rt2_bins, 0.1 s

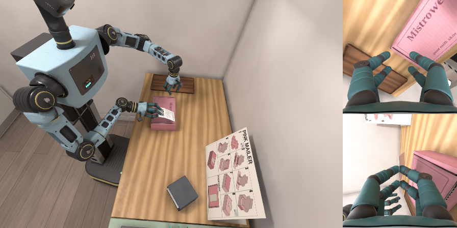R 411 99 167, 90 31 -31, -29 -11 -95, 0, tips 18 -7 131, 19 4 131, -19 6 130, -19 -6 130. L 433 318 155, 0 0 -100, -64 -77 0, 38, tips 19 27 131, 19 -27 131, -19 -27 131, -19 27 131. Base. Camera 600 -487 950, -12 60 -79, 96 27 6

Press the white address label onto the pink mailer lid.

0 124 142 128 128 128 125 255 128 128 128 128 128 128 128 128 128 128 128 128 128 128 128 128 128 128 167 128 128 128 128 128 128 128 128 128 128 128 128 128 128 128
